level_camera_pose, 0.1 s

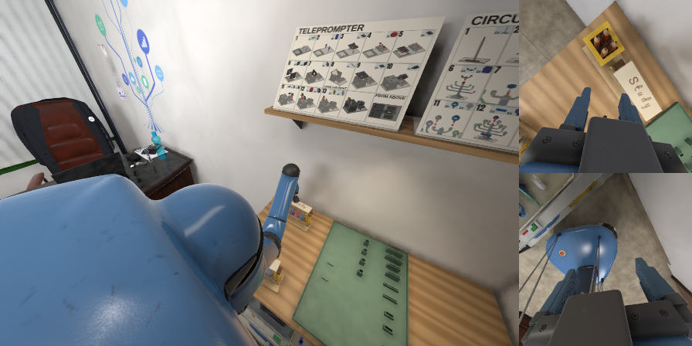R 278 762 -176, 0 100 0, 50 0 -87, 94. L 142 640 677, 3 96 28, 100 -5 7, 47. Base. Head 60 35. Camera 1610, 0 57 82, 100 0 0
R569691206500600500550500413094 L536660419503596528600495507047 B500500500 E500500

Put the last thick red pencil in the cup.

L538657407504594534600493507080
